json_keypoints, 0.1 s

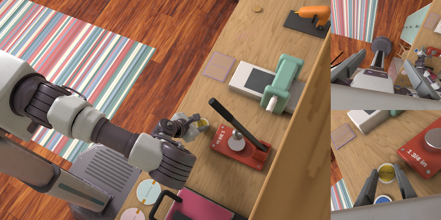R 360 -503 30, 64 -32 -70, -45 -89 0, 41. L 378 -14 566, 0 0 -100, 0 -100 0, 104. Camera -42 -734 1158, 31 31 -90, 48 -87 -14
{"right": {"points": [283.7, -464.5, 113.8, 374.1, -475.6, 29.9, 346.6, -530.6, 30.0]}, "left": {"points": [378.2, -13.8, 686.5, 377.9, -75.5, 566.4, 378.0, 48.5, 566.6]}}

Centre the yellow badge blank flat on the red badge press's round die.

{"right": {"points": [269.3, -484.6, 146.9, 357.3, -504.7, 62.8, 328.0, -553.3, 62.9]}, "left": {"points": [377.7, -13.3, 686.6, 377.6, -75.2, 566.6, 377.6, 48.8, 566.7]}}
